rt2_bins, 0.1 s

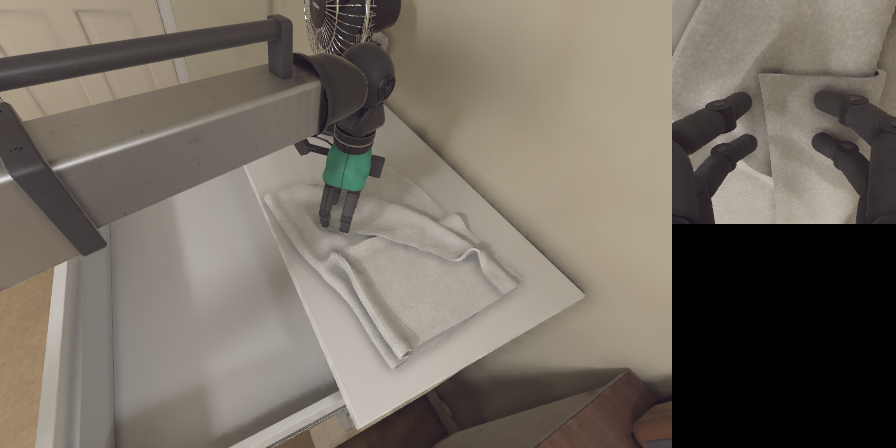R 333 -824 200, 0 0 -100, 76 -65 0, 44, tips 19 -30 147, 18 30 147, -18 30 146, -18 -30 146. Camera 13 -608 602, 55 -37 -75, -43 -89 12

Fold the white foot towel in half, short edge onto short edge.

0 128 128 127 128 128 128 165 128 128 128 128 128 128 128 128 128 128 128 128
